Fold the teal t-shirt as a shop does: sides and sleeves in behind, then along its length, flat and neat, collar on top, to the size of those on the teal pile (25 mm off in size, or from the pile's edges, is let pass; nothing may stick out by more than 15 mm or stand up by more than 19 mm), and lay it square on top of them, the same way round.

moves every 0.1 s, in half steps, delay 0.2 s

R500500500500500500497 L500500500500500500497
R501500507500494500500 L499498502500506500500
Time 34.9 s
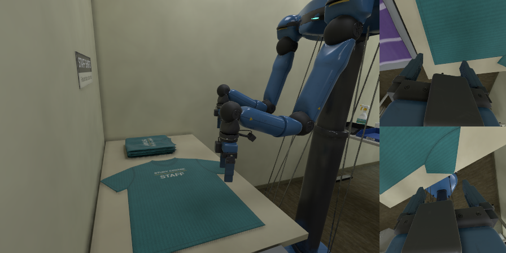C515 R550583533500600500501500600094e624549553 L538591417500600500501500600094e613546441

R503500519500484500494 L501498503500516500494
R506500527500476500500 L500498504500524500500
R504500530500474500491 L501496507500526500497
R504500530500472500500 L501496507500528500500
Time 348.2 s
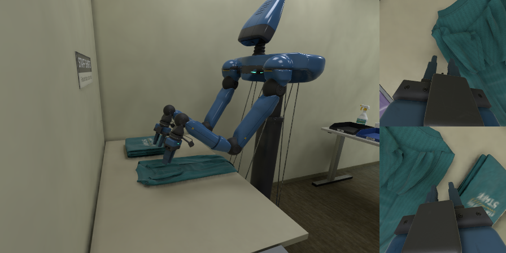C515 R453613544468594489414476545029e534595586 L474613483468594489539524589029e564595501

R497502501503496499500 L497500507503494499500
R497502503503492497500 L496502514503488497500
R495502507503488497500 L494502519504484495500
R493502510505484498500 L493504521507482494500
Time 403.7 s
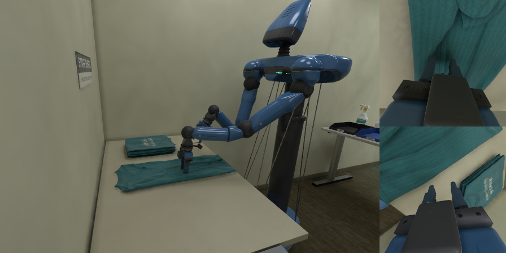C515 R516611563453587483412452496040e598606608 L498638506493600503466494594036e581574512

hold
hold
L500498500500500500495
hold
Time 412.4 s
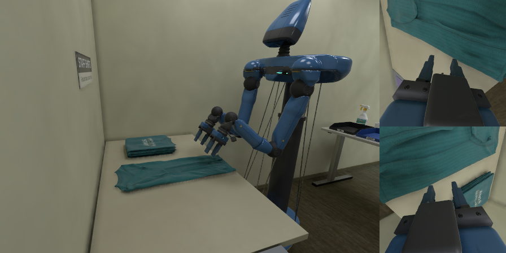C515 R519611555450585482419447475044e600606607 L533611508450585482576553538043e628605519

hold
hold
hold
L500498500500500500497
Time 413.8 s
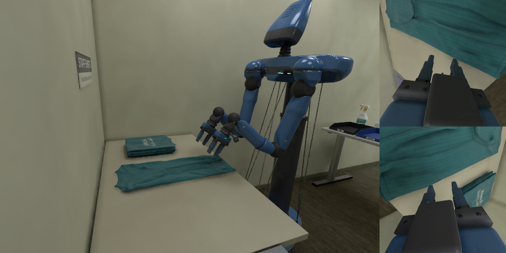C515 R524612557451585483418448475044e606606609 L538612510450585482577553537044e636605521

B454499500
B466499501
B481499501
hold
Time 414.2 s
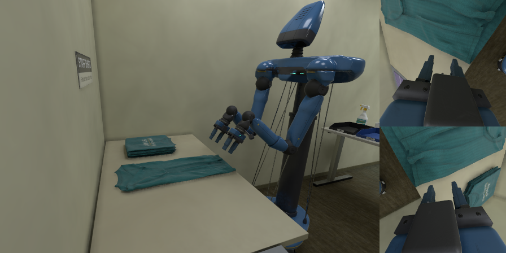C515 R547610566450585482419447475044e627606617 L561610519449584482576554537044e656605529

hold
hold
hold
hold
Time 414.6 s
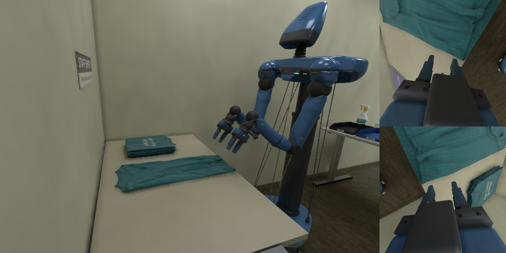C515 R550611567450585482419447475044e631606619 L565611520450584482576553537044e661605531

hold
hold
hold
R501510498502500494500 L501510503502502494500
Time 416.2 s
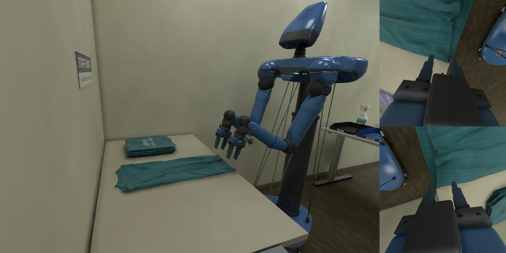C515 R555625564477597492408476468044e625604614 L569625525477597492590525535044e654603531

R508520497503498488500 L508522508503502488500
R505526498 L503526503503500493500
R500530500501500498500 L499530502
R499532502 L500530500
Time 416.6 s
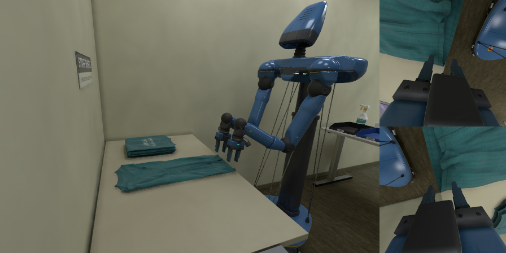C515 R557630563488599495407487467044e622602612 L570631527487599495593513534044e652603531

R500530500 L503530499
R502526501 L501526498
R502520501 L500522500
R500516500 L499516502
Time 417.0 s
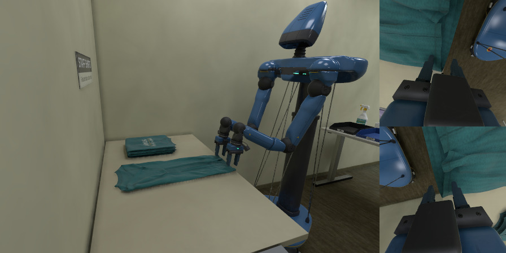C515 R557637563489599496406488467044e624603613 L570637527489599496593512534044e653603531

R500512500 L499512502
R500508500 L500508500
R500504500
L502502501
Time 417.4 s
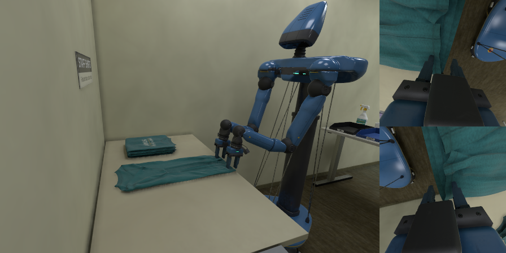C515 R558641563489599496407488467044e625604614 L570641528489599496593512534044e654603531

hold
L500502500
hold
R500500500500500500495 L500502500500502500495
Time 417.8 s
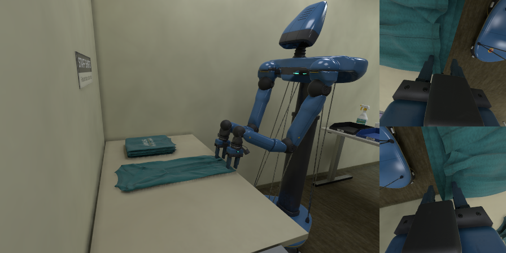C515 R557642563488599496407488467044e625604614 L570642528488599496593512534044e655604531

L500500500
hold
R500500500500500500505 L501500498501500498505
hold
hold
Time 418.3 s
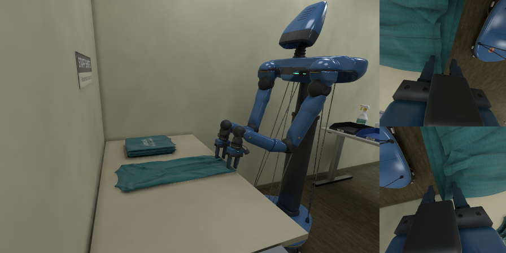C515 R557642563488599496407488467041e625604614 L570642528488599496594513533039e655604531

R500500500501500498495 L500500500500498500495
R498500499500500500500 L498500499499498502500
R496500498499500502490 L496500498499500502495
R494500498498500504500 L494500498498500504500
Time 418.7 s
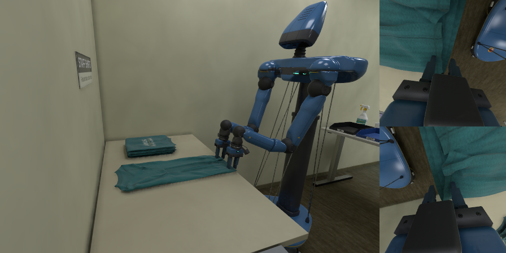C515 R557642563489599496407488467039e625604614 L570642527488599496593512533034e654604531

R494500499498500504486 L494500498498500504495
R496500500500500504500 L496500498498500504500
R496500498499500506494 L496500498498500506495
R494500498498500506500 L494500499498500506500
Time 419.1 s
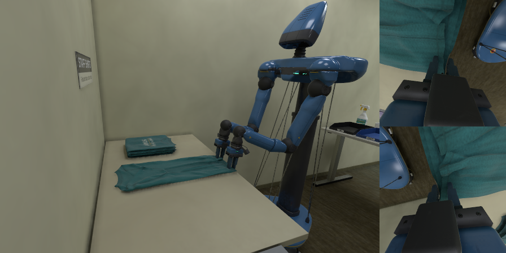C515 R556641563486599495407485467025e625604614 L569641527486599495593515533024e655604531

R494502498498500506495 L494502499498500506494
R494502498498500506500 L494502499498500506500
R494502498498500506496 L494502499498500506496
R494502498498500506500 L494502498497500507500
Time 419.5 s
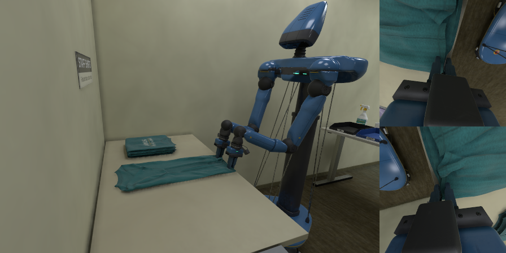C515 R555641562482598494408481467014e626604615 L568641527482598494592519533014e656604531

R494502498497500507497 L494504498497500507496
R494504498499500508500 L494504498499500506500
R494504498499500506500 L494506498498500506500
R494504498498500506500 L494508498498500506500
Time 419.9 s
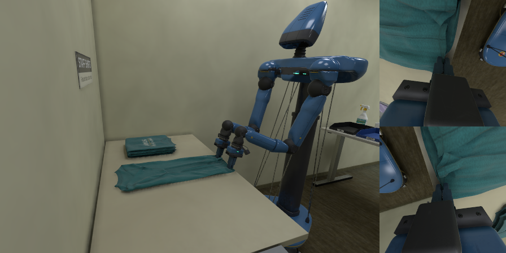C515 R554641562477597491409475468006e627605616 L567641526477597491591525533006e658605531

R494504498498500506500 L495508496498500506500
R494504498498500506500 L495508496498500504500
R494506498498500504495 L497508497499500502500
hold
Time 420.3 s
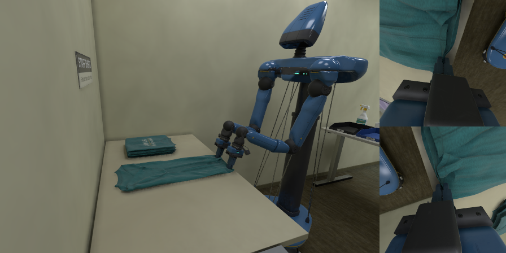C515 R554641562472596490410471468006e629605617 L566641526472595490590530532005e660605531

hold
hold
hold
hold
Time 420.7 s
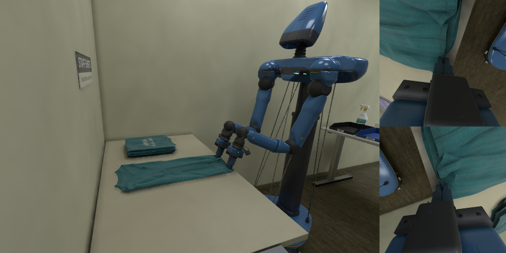C515 R554641562471595490410469468006e630605617 L566641526471595490589531532005e660605531

hold
R500498500499500502500 L503500499499500502500
R506490502498500504500 L508492501
R511484505500500504500 L512486503498500504500
R515478506499500506500 L515478505497500507500
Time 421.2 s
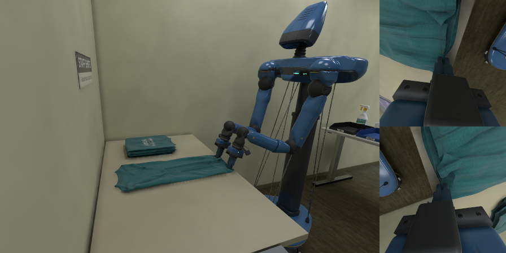C515 R553641561470595489411468468004e630606618 L566641526470595489589532532005e661606531

R518472508497500507500 L518474508497500507500
R520472509497500507500 L518472508498500506500
R521470507497500507500 L519470506498500506500
R522470505498500506500 L519470506499500508500
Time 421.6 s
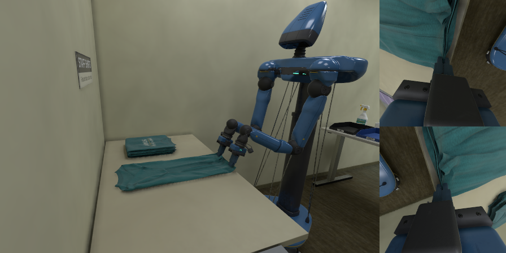C515 R556636563466593488412464469004e634607620 L569637527466593488588536531005e665607532

R521468507499500506500 L521468507499500508500
R523466508499500508500 L523466508498500506500
R525464509497500507500 L524462510497500507500
R524462510497500507500 L524462510497500507500
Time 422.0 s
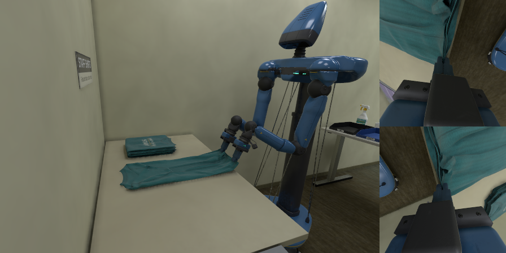C515 R561630564461591486414459470004e637607623 L574630529461591487586541531005e670607532

R524462510497500507500 L524462510497500507500
R521462507497500507500 L523462508497500507500
R521462507499500508500 L523462508498500506500
R521462507499500506500 L521460507498500506500
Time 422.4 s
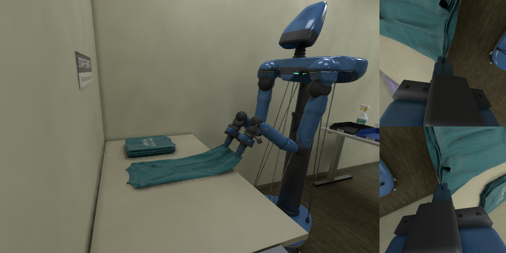C515 R567621566456588484417453471004e641608626 L579621531456588484583547529005e675608532

R520460509498500506500 L522462505498500506500
R519462506498500506500 L523464508498500506500
R519464506498500506500 L521464507498500504500
R517466505 L519466506498500504500
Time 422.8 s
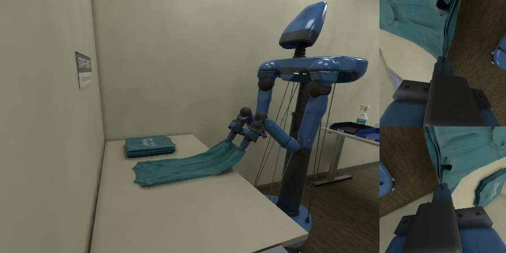C515 R571612568452586483419449472004e643608627 L584613532452586483581551528005e677608532

R517468507500500504500 L517468507498500504500
R515470506500500504500 L515470505498500504500
R513472506498500504500 L512472503500500504500
R511474505498500504500 L511476505500500504500
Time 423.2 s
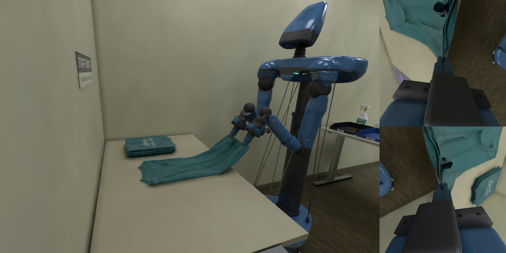C515 R575605570449584482421446472004e643608627 L589605534449584482579554528005e678608532

R510478502498500504500 L509478504
R508482501 L507482503
R506490502 L504490502497500501500
hold
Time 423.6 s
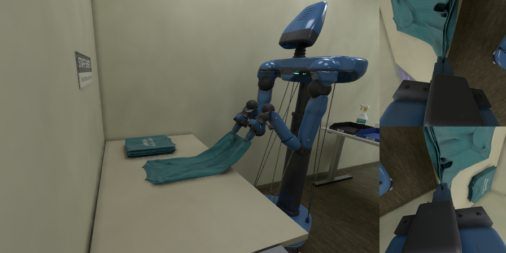C515 R578599571447582481422443473004e643608626 L591599535446582482578557528005e677608533

L502500501500500500500
hold
hold
hold
R500500500499500502500 B501500500
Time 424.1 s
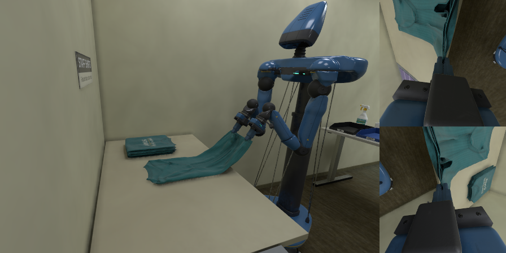C515 R579598571447582481422443473004e643608626 L592598535446582481577557527005e677608533

B504500500
B509500500
B514499500
B519499499
B523499499
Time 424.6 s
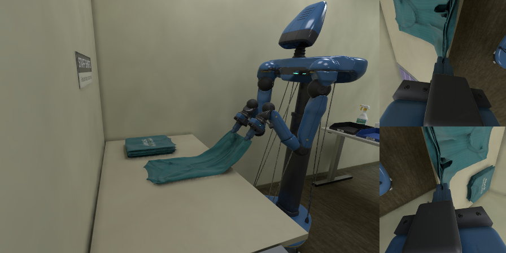C515 R577598570446582481423442473004e641608626 L590598535446582481577557527005e675608532

B526499500
B529499500
B533499499
B536499499
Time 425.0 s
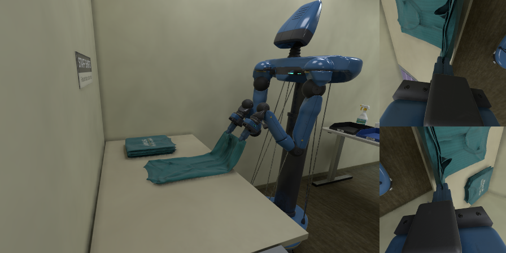C515 R567598567446582481423443473004e632608623 L580598532446582481577557527005e665608530

L496500498 B537499499
R498500499 B539499499
B541498499
B542498499
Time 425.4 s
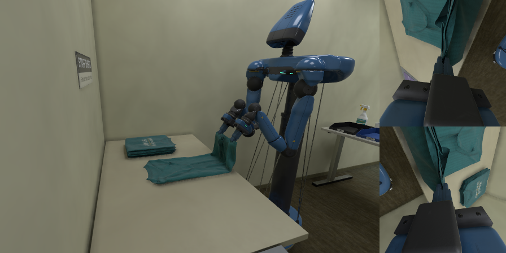C515 R552598563446582481423443473004e617608618 L565598527446582481577557527005e650608525

B542499500
B541499500
B541498499
B540498499
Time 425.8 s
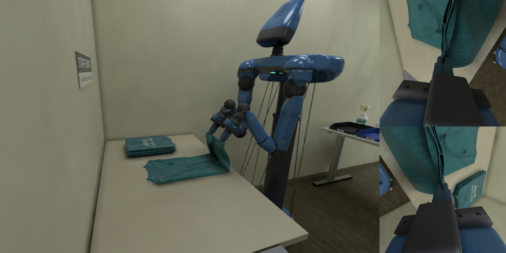C515 R535598558446582481423443473004e599608612 L547598522446582481578557527005e632608519

B538499499
B535499499
B532499499
B529499500
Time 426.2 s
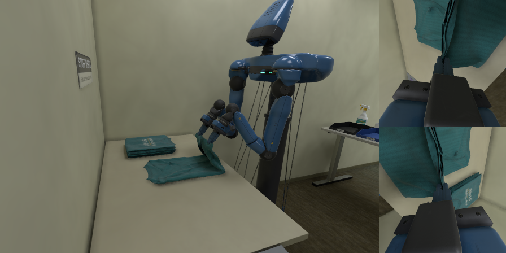C515 R517598552446582481422443474004e582608607 L530598517446582481578557527005e615608514

B526499500
B523499499
B519499499
B514499500
